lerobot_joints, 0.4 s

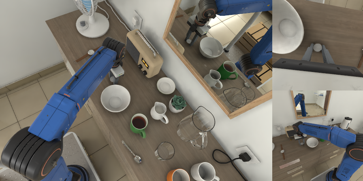R joints -33 5 99 0 76 32, 758 241 14, 0 0 -100, 0 100 0, 37. Camera 507 -200 952, 31 31 -90, 83 -54 10
{"j1.pos": -32.6, "j2.pos": 4.9, "j3.pos": 99.4, "j4.pos": 0.1, "j5.pos": 75.7, "j6.pos": 32.4, "grip.pos": 29}

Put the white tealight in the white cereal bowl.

{"j1.pos": -32.5, "j2.pos": 4.6, "j3.pos": 97.7, "j4.pos": 0.1, "j5.pos": 77.7, "j6.pos": 32.4, "grip.pos": 27}
